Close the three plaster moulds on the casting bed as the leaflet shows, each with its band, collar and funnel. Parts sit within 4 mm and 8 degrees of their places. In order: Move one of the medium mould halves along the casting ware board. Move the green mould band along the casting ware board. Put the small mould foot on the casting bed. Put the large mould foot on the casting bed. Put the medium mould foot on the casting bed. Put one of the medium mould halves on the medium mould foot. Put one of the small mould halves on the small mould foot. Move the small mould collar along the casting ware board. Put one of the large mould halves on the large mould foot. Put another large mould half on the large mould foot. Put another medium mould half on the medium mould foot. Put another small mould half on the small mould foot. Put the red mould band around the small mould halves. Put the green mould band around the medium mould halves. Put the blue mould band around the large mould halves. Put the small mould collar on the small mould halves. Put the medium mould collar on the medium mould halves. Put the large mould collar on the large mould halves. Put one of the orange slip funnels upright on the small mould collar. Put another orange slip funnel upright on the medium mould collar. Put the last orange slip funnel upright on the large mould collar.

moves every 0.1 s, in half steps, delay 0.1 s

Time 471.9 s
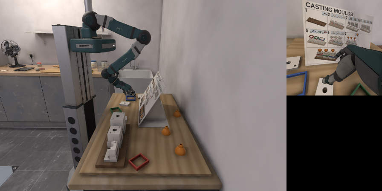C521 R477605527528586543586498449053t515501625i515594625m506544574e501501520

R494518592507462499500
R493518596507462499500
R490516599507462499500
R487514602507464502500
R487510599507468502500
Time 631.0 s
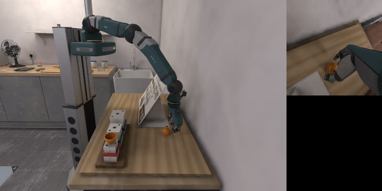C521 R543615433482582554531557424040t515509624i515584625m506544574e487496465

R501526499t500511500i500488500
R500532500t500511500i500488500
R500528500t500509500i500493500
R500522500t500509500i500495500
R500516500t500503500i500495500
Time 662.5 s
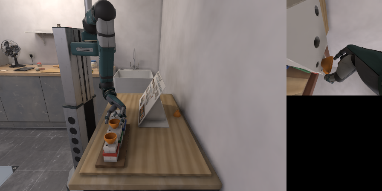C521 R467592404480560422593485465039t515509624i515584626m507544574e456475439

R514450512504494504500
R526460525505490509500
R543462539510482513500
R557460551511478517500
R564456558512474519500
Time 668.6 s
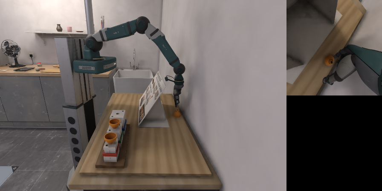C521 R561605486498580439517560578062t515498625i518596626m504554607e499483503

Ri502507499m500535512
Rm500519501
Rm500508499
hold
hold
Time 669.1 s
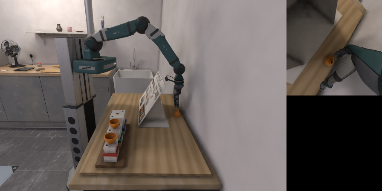C521 R561605486498580439517560578096t516488623i521606624m504605625e499483503

hold
R504524504500502500500
R507544507
R504550504
R503540500
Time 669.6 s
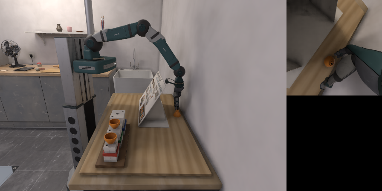C521 R562611487497580440518560578096t516488623i521605624m504606625e501487504

R500528500
R500516500
R499508501
hold
hold
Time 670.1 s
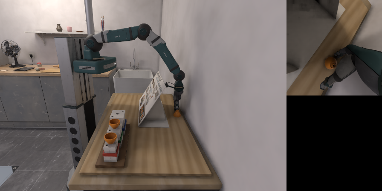C521 R562617487498580440518560578096t516488623i521605624m504606625e502492504

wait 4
R499500493
R496500484
R496500476
R496500470
R496500465500500503500
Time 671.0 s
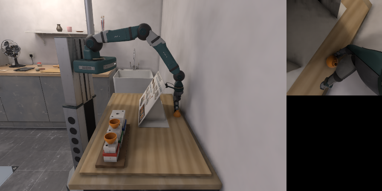C521 R561617484498580439518560578096t516488623i521605624m504606625e502492502

R494500459
R492500452500500503500
R493498446501500504500
R494500442501500504500
R494500439501500504500
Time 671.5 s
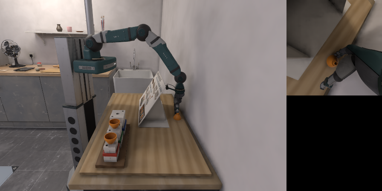C521 R559617473495579439516560578096t516488623i521605624m504606625e501494496

R493500440501500504500
R493500438
R493500438500500503500
R491500439501500504500
R490500440
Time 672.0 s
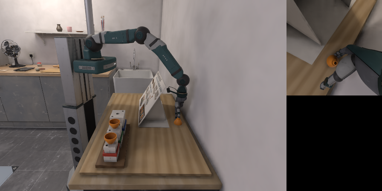C521 R557617457493580440514561578096t516488623i521605624m504607625e499498487

R490500440500500500500
R491500439
R491500439499500499500
R491500439
R491500442
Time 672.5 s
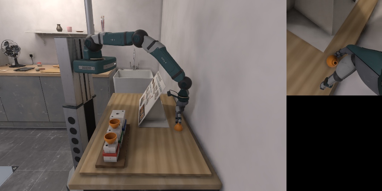C521 R555617441492580440514561578096t516488623i521605624m504607625e496502479

R490500440
R490500440499500499500
R490500440
R491500442499500499500
R491500447
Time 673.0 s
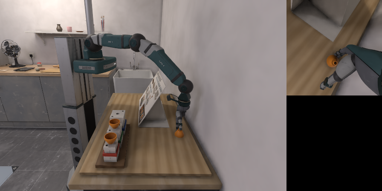C521 R552616425492579439514561578096t516488623i521605624m504607625e493508471

R492500452499500499500
R494500462
R495500466
R495500474
R498500480
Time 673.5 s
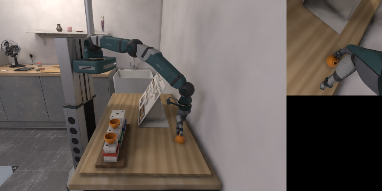C521 R550616413493579439514561578096t516488623i521605624m504607625e489515467

R499500484
R497500489
R499500493
hold
hold
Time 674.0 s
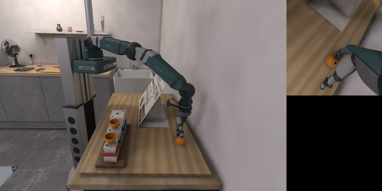C521 R550616410493579439514561578096t516488623i521605624m504607625e488518465

hold
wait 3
R500490500e500488500
R500474500e500470500
R500458500e501456501
R500452500e500452500
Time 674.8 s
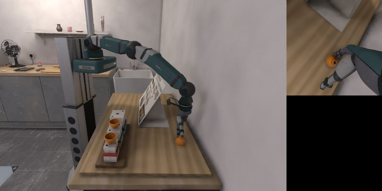C521 R550614410493579439514562577096t516488623i521605624m504607625e488516465

R500458500e500458500
R499470501e500468500
Re499486501
R500496500
hold
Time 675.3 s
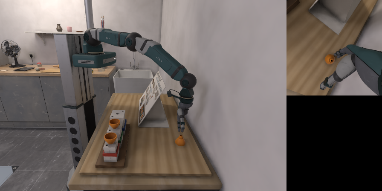C521 R550605410493579439514562577096t516488623i521605624m504607625e488506465

hold
hold
hold
R500484500499502499500
R501470499499504499500
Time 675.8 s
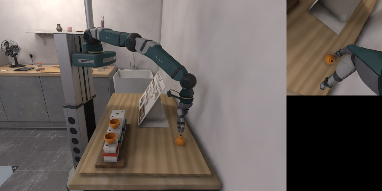C521 R550605410493579439515562577096t516488623i521605624m504607625e488507465

R503472500497510497500
R503486500499516496500
R506494500496524493500
R506500500496530490500
R503502500496532487500
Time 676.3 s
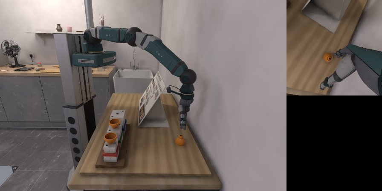C521 R550600410488578438529562573096t516488623i521605624m504607625e489500465

R504502499496534487500
R506502500497536486500
R506502500497536486500
R506502500497536486500
R504502499499534484500
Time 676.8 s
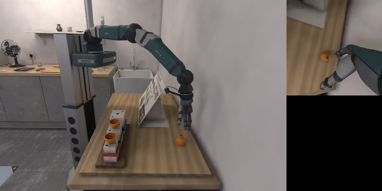C521 R551601409478578442557559557096t516488623i521605624m504607625e488495465

R504502499499534484500
R504502499502534484500
R506502500502536484500
R504502499500534483500
R504502499502534482500
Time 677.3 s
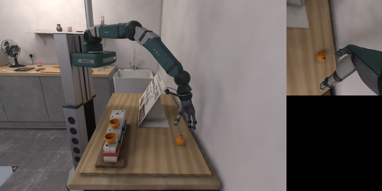C521 R552601409472582450580549535096t516488623i521605624m504607625e488492465

R504500499503534483500
R504500499503534483500
R503502497505532482500
R503502497503532480500
R501502499503532480500
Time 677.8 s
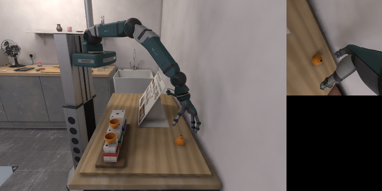C521 R553602409472588461594534509096t516488623i521605624m504607625e487489464

R501502499506534480500
R501500496506532480500
R501500496506532480500
R501502499507532479500
R500502500507530479500
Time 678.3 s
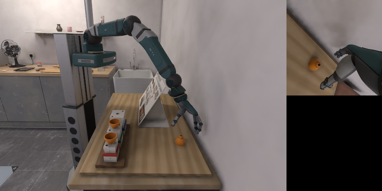C521 R554603409479594474597517481096t516488623i521605624m504607625e486487464

R500502500506528480500
R500502497505524482500
R500502497506520483500
R499508501504516487500
R496512504503512492500
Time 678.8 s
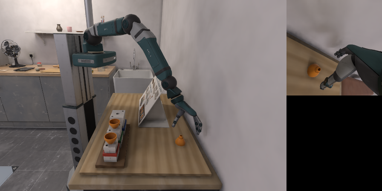C521 R554603409490598483592502460096t516488623i521605624m504607625e485485463

R490512513501506496500
R485506520
R487502518500500500500
R491500514
hold
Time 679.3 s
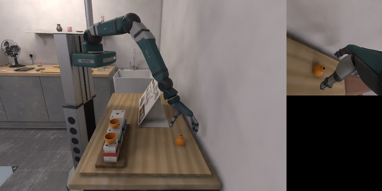C521 R552605412493599484590500457096t516488623i521605624m504607625e485484463

R499500501
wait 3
Rm500499500
Ri499500500m500485500
Ri497500500m500453485
Ri495500499m501444465
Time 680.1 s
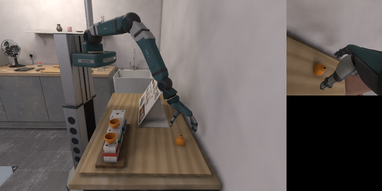C521 R551605413493599485590500457096t516488623i520606624m504597625e485483463

Rm502457453
Rm502481464
hold
Rm501499494
hold
